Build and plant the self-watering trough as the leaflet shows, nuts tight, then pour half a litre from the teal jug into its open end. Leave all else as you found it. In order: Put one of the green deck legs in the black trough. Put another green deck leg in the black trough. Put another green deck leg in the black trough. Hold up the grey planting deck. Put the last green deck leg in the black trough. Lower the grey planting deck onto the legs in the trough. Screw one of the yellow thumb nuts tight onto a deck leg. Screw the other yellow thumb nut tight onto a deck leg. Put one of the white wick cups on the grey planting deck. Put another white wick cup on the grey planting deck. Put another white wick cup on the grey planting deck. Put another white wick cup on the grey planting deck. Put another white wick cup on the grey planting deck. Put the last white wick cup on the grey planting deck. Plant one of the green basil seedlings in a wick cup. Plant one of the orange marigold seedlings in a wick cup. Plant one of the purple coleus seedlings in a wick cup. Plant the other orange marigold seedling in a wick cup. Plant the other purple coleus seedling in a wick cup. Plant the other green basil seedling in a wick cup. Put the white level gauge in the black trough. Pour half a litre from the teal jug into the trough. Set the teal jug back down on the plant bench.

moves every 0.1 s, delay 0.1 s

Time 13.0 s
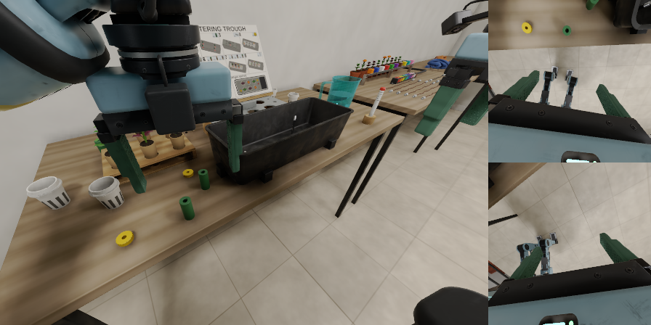C536 R590536317500600500594500533110e635505260 L485541291500600500594500533110e422521263 E481537

hold
L490498496e489495494
L475496491e473487484
L465494487e464482476
L463494485e463481472
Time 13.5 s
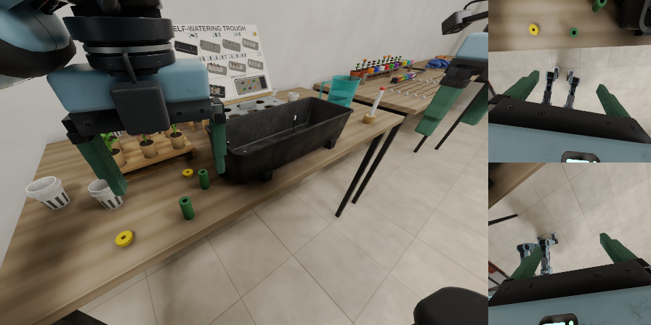C536 R590536317500600500594500533110e635505260 L478540288500600500594500533110e417518260 E481538

L464495485e465481470
L464495486e468485470
L464494486
L464494486
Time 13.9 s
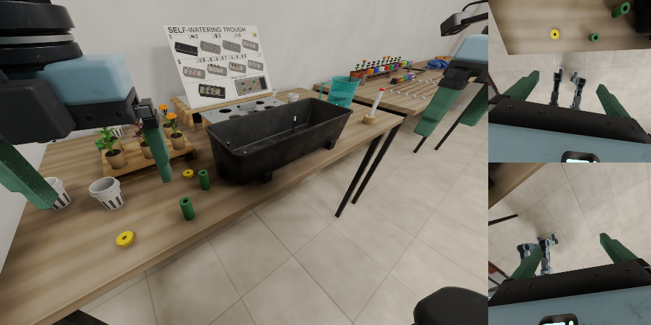C536 R590536317500600500594500533110e636506260 L463538282500600500594500533110e402511248 E481537

L463494486e475504477
L463494486
L463494485
L464494485
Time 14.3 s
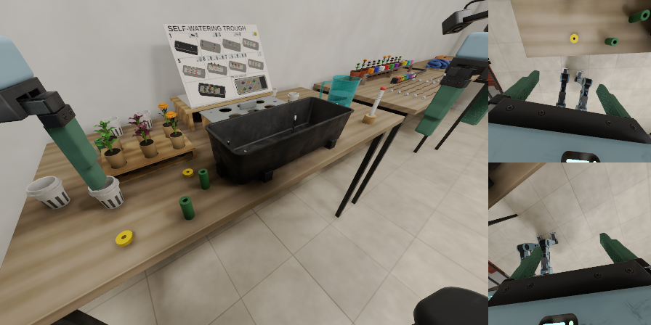C536 R590535317500600500594500533110e635505260 L447535276500600500594500533110e391512237 E481538

L464495485e480504474
L464495486e481499470
L473496489
L488498495
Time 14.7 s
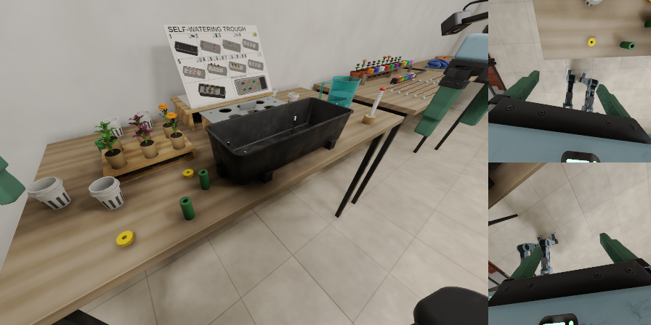C536 R590536317500600500594500533110e636506260 L432534270500600500594499533110e382515226 E481538

hold
hold
L500500500
hold
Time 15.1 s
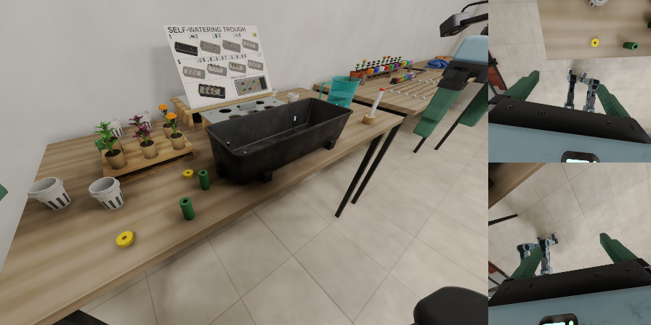C536 R590536317500600500594500533110e636506260 L430534269500600500594500533110e380515223 E481538

R500500500 Le500497497
hold
Re501497500 L500500500e499496498
R500500500e502495500 Le498495498
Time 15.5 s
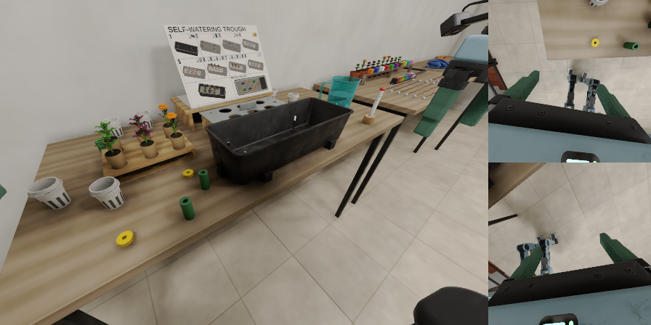C536 R590536317500600500594500533110e636506260 L430534269500600500594500533110e380514223 E481538

Re503494500 Le498494497
Re503494500 Le498495497
R500501500e503493500 Le498494497
R500501500e503492500 L500501500e498492497
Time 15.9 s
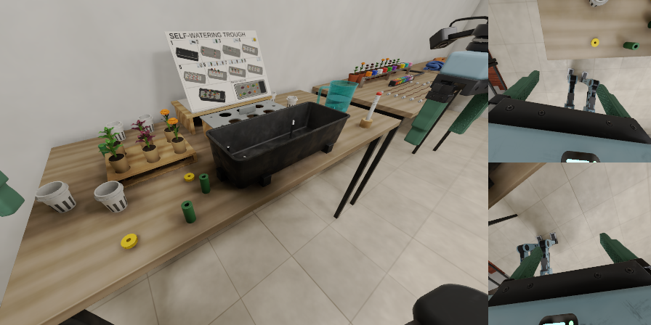C536 R589542318500600500594500533110e636509261 L430539271500600500594500533110e379517223 E481538

Re503491500 Le498491496
Re503491500 L500501500e498491496
R500501500e504491500 Le498491497
Re504489500 Le498489496
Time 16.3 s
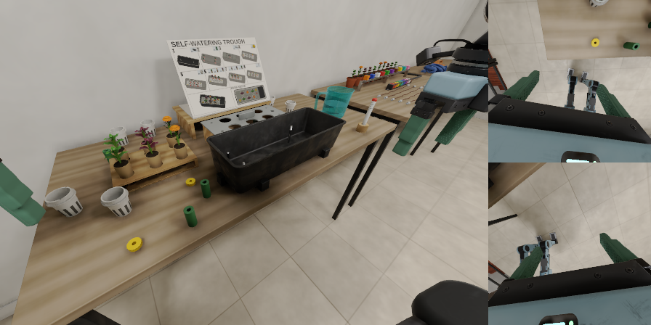C536 R589548320500600500594500533110e637511262 L429545272500600500594500533110e378520223 E481538

Re504488500 Le498488496
Re503488500 Le498488496
Re503488500 Le498489496
Re503488500 Le498489496
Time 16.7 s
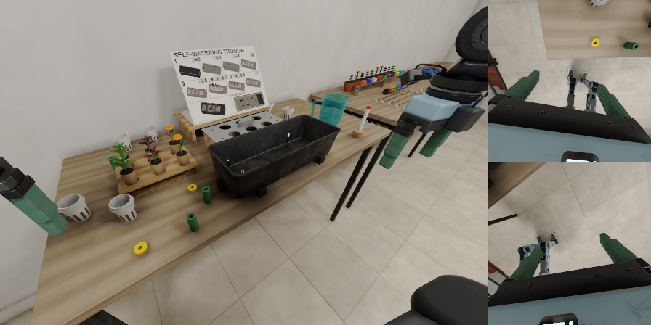C536 R588558322500600500594500533110e638516265 L428555275500600500594500533110e376525224 E481537

Re503487500 Le499488496
Re502486500 L500501500e499487496
Re502486500 Le499488496
Re502485500 Le499488496
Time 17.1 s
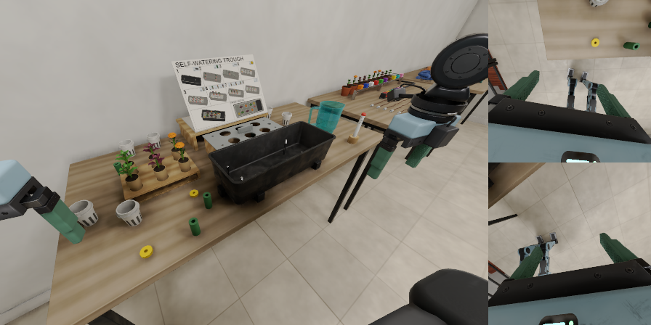C536 R587567325500600500594500533110e638520267 L427565277500600500594500533110e374529225 E481538

Re501483500 Le500486496
Re500482500 Le500485496
Re500482501 Le500487496
Re500479501 Le501485496
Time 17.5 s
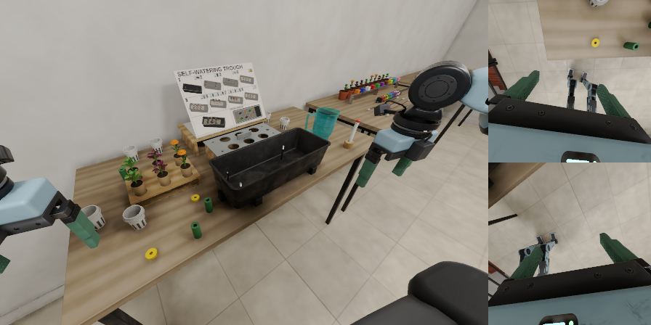C536 R586577328500600500594500533110e637522271 L426574281500600500594500533110e373533227 E481538

Re499475501 Le502482495
Re497473501 L500500500e503481495
Re497475502 Le503483495
Re497479502 Le503486496
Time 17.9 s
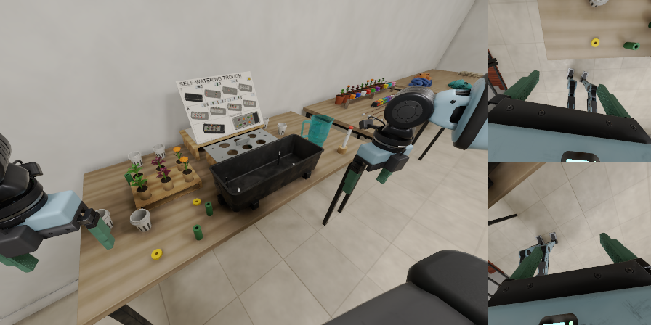C536 R584589334500600500594500533110e635523276 L424586286500600500594500533110e372537230 E481538

R500499500e497482501 Le503488496
Re497485501 L500500500e502491497
Re497486501 Le502490497
R500499500e497489501 L500498500e502492497
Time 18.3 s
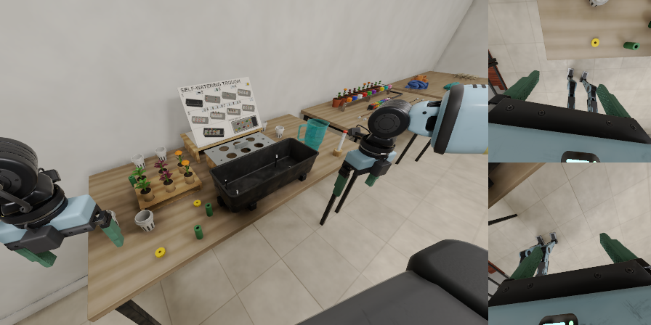C536 R582596339500600500594500533110e631522282 L423593291500600500594500533110e371540233 E481537

hold
R500498500e499494500 Le501495498
hold
hold
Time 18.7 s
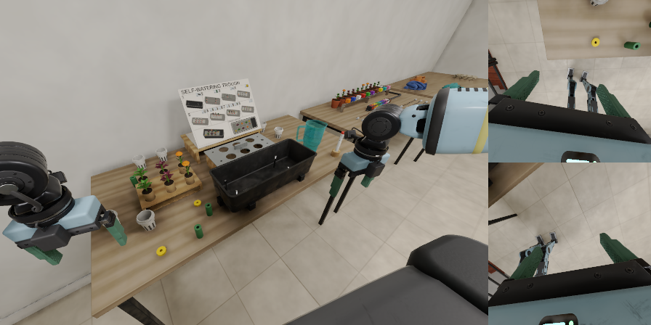C536 R582599341500600500594500533110e630522285 L422596293500600500594500533110e371540235 E481538

hold
hold
hold
hold
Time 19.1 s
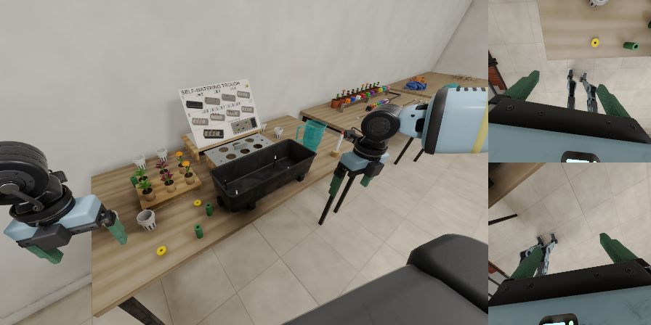C536 R582599341500600500594500533110e629521285 L422596294500600500594500533110e371540235 E481538

E503506
E516527
E536559
E554588
E563602
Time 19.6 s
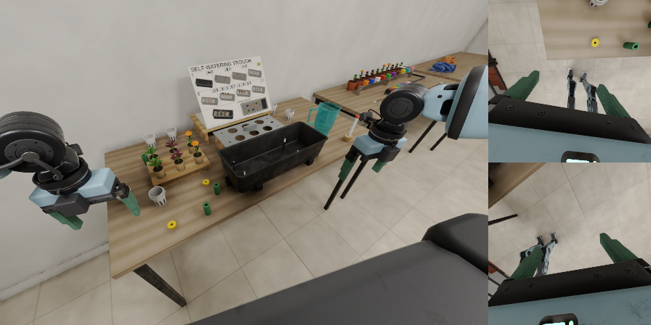C545 R591595335500600500597500525110e634518275 L428593302500600500597500525110e373536248 E486546

E558595
E541568
hold
hold
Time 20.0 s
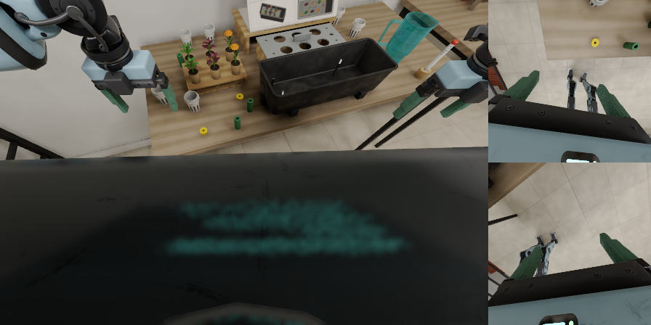C566 R614587318500600500600500502110e642510250 L447585322500600500600500502110e381528282 E499567

hold
hold
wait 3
E500488
E500462
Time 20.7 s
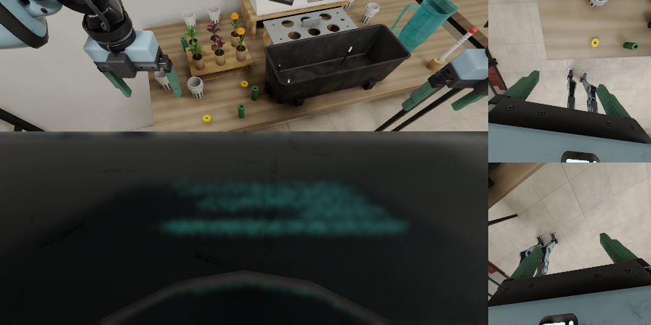C568 R615587317500600500600500500110e642510248 L449584324500600500600500500110e382528285 E500569

E500434
E500417
E500422
E500447
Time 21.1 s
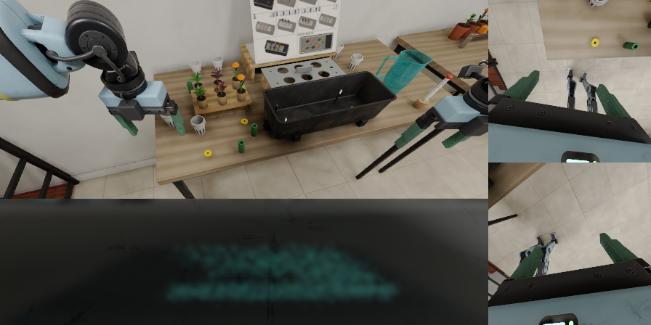C555 R615591313500600500600500500110e642514244 L448588320500600500600500501110e382532281 E500556

hold
hold
hold
hold
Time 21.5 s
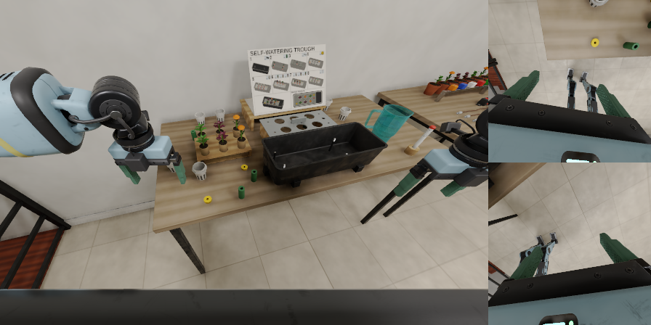C545 R615595311500600500600500500110e642518242 L448592318500600500600500501110e382536279 E500546

hold
hold
R500486498
R500471495
R499465494
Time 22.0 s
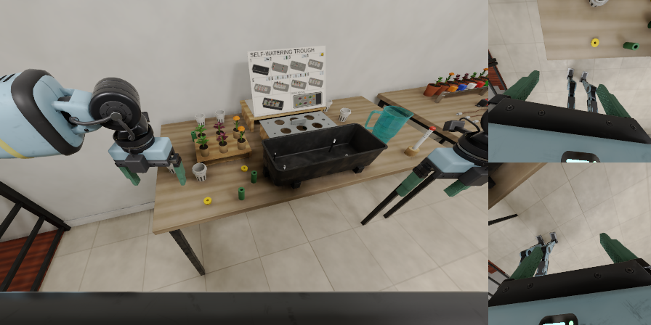C545 R615591310500600500600500500110e642518241 L448592318500600500600500501110e382536279 E500546

R500468494
R500480497
L500500500
hold
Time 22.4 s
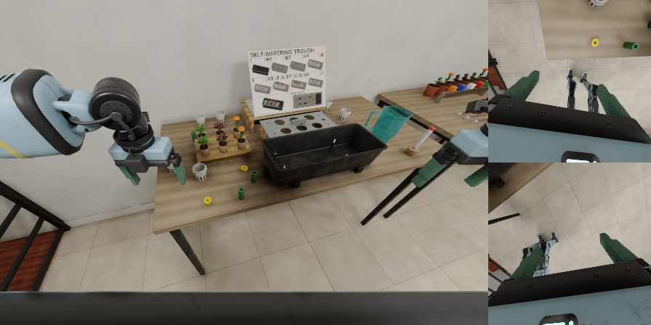C545 R615580308500600500600500500110e642515237 L448592318500600500600500501110e382536279 E500546

hold
hold
B502498501
B506495503
B510490505
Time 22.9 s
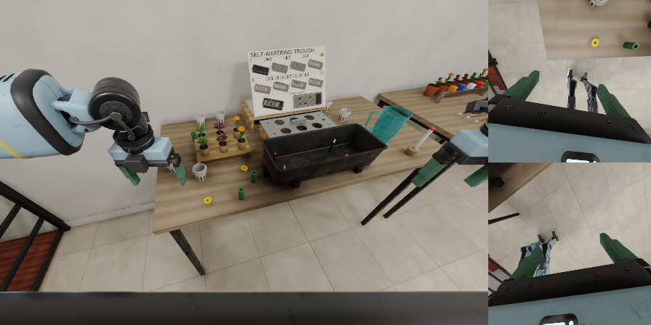C545 R615580308500600500600500500110e642515237 L449592318500600500600500501110e382536279 E500546

B514486506
B518482508
B522479510
B526476512
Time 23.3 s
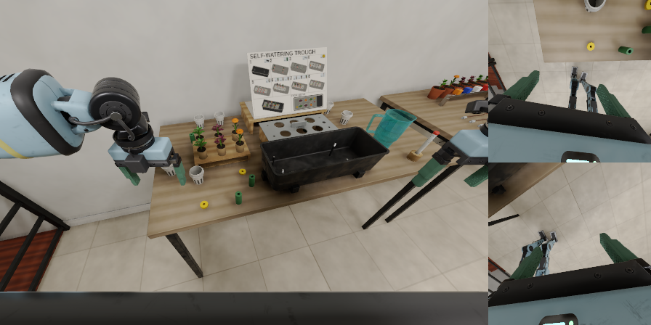C545 R615580308500600500600500500110e642515237 L448592318500600500600500501110e382536279 E500546

B529474514
B532471515
B534468516
B536466517
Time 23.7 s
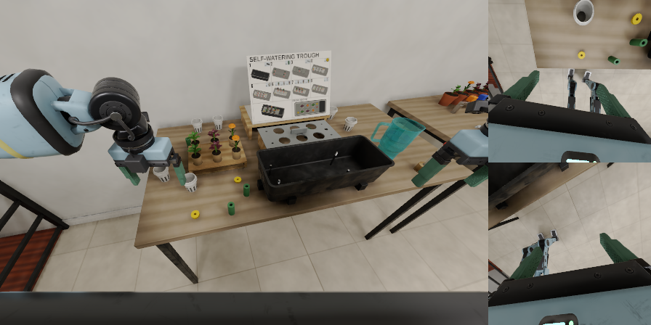C545 R615580308500600500600500500110e644515240 L448592318500600500600500501110e383536280 E500546

B538464518
B539463518
B540462519
B541462519
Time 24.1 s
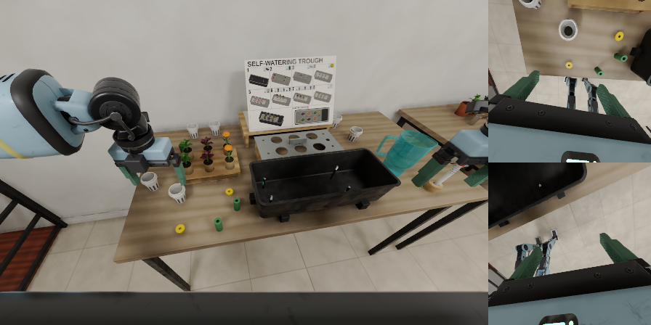C545 R615580308500600500600500500110e642515237 L448592318500600500600500501110e382536279 E500546

B541462519
R500500500 B540463519
B539463518
B538464518
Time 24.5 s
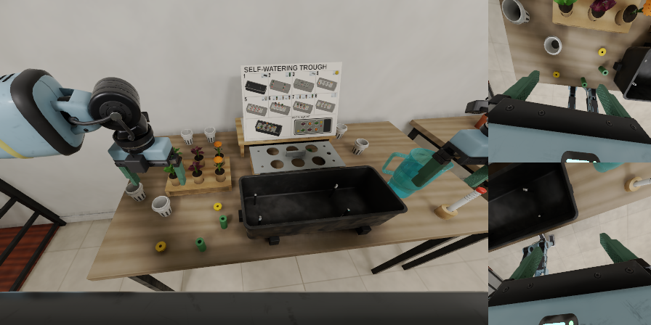C545 R615581308500600500600500500110e642515237 L448592318500600500600500501110e382536279 E500546

B537466517
B535468516
B532470515
B528473514
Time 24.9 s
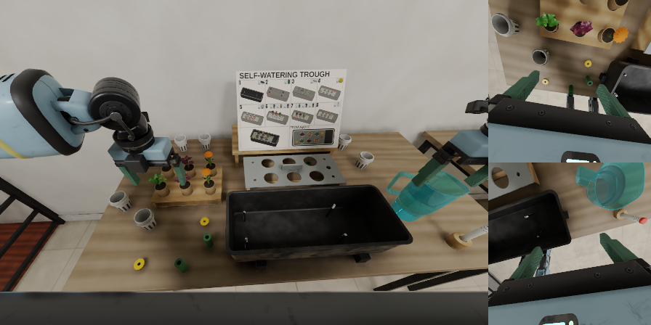C545 R615581308500600500600500501110e643515239 L448592318500600500600500501110e383536280 E500546

B525476512
B522479510
B519483508
B515486507
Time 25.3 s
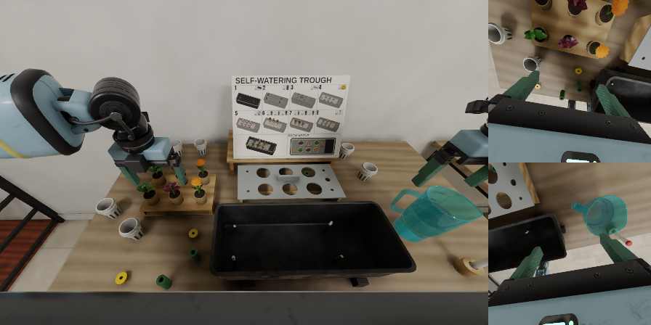C545 R615581308500600500600500501110e642515237 L448592318500600500600500501110e382536279 E500546

B511490505
B506494503
hold
hold
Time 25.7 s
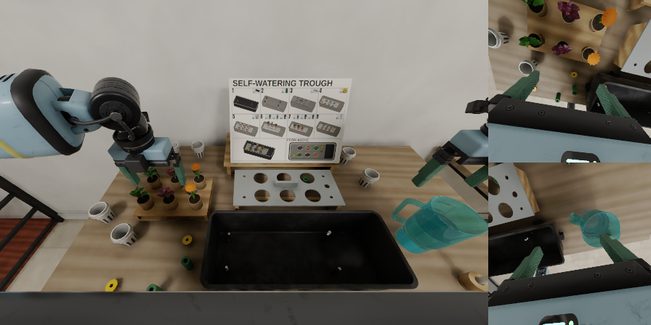C545 R615581308500600500600500501110e642515236 L448592318500600500600500501110e381536278 E500546

hold
hold
hold
L502501498500496500500
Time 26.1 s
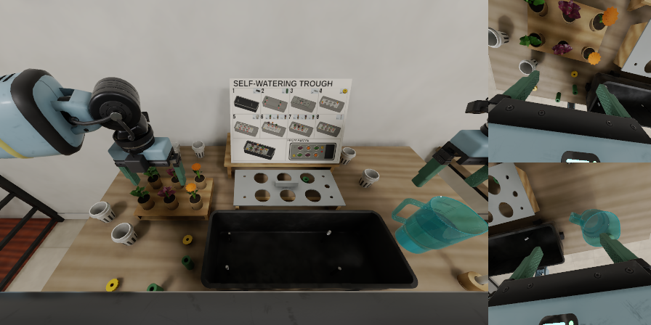C545 R615580308500600500600500500110e642515237 L448592318500600500600500501110e382536279 E500546

L502502494500492500494
L503503491500490500500
L503504490500488500496
L504505489500485500500
